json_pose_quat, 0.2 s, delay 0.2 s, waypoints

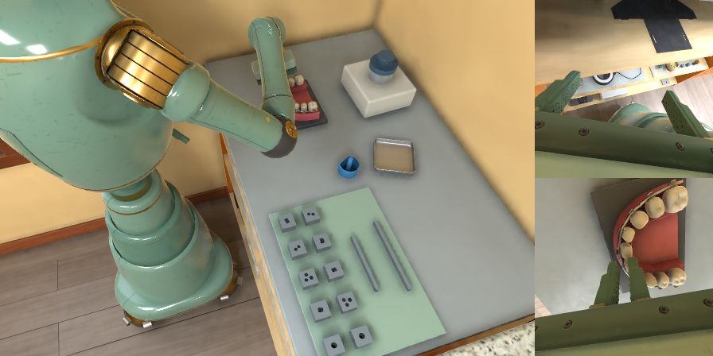R 444 -188 960, 15 -9 -98, 82 -54 17, 13. L 267 32 804, 32 -69 -65, -86 -50 11, 110. Base. Camera -229 -713 1787, 42 36 -83, 64 -77 -1
{"right": {"position": [0.444, -0.188, 0.960], "rotation": [0.075, 0.877, 0.473, 0.044], "gripper": 0.013}, "left": {"position": [0.267, 0.032, 0.804], "rotation": [0.249, 0.800, -0.431, 0.336], "gripper": 0.110}, "base": [0.000, 0.000, 0.000]}

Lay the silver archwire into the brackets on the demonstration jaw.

{"right": {"position": [0.442, -0.186, 0.980], "rotation": [0.072, 0.894, 0.440, 0.041], "gripper": 0.054}, "left": {"rotation": [0.252, 0.799, -0.432, 0.335]}}
